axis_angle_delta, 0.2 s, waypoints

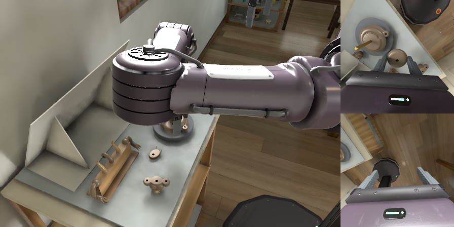R 446 -251 287, 0 0 -100, 0 -100 0, 110. L 431 216 122, 0 0 -100, -87 50 0, 56. Base. Camera 49 647 731, 48 -53 -70, -75 -67 -1

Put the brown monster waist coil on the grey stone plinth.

right position: 0.0 0.0 0.0; rotation: 0.70 -0.70 -0.13 0.1
left position: 2.4 -2.7 3.2; rotation: 0.00 0.06 1.00 1.0; gripper: 4.8
